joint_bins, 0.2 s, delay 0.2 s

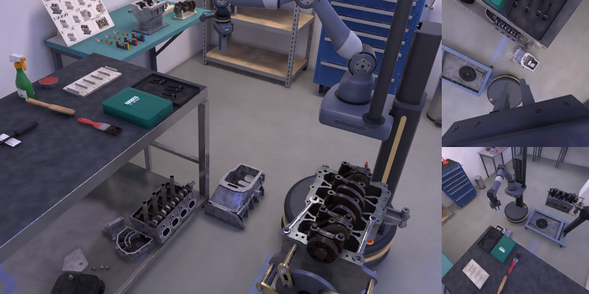R joints -17 50 41 0 89 152, 628 179 1083, 0 -1 -100, 72 -70 0, 22. Torso joints 530. Base. Camera -184 1766 1864, 36 -72 -60, -89 -46 2

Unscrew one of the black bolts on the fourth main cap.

128 128 128 128 128 128 51 128 83 129 128
